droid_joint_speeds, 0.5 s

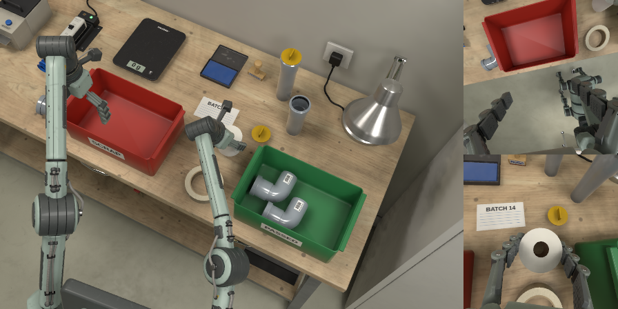R joints 115 -15 -117 29 -74 79 -123, 767 72 69, 48 -13 -87, -26 -97 0, 70. L joints 146 2 137 36 23 115 152, 551 376 301, 0 0 -100, 0 -100 0, 116. Torso joints 243. Camera 120 -221 1376, 41 18 -89, 45 -89 2

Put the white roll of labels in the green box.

[0.10, -0.06, 0.04, -0.17, 0.03, 0.20, -0.02, 0.48, 0.00, 0.00, 0.00, 0.00, 0.00, 0.00, 0.00, 0.00, 0.000]
